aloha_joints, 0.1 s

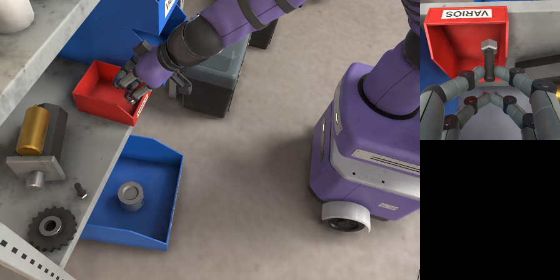R joints -39 41 -20 98 -52 7 -11, 692 222 123, 67 0 -75, 0 100 0, 9, tips 18 -13 147, 18 12 147, -18 6 146, -18 -6 146. Torso joints 52. Camera 447 673 677, 4 -55 -83, -96 -25 12
[-0.689, 0.724, -0.344, 1.712, -0.913, 0.127, -0.196, 0.07, 0.018, -0.013, 0.147, 0.018, 0.012, 0.147, -0.018, 0.006, 0.146, -0.018, -0.006, 0.146, 0.052]

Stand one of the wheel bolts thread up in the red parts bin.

[-0.570, 0.745, -0.262, 1.659, -0.915, 0.135, -0.266, 0.00, 0.018, -0.004, 0.144, 0.018, 0.000, 0.142, -0.018, -0.003, 0.142, -0.018, 0.003, 0.142, 0.052]
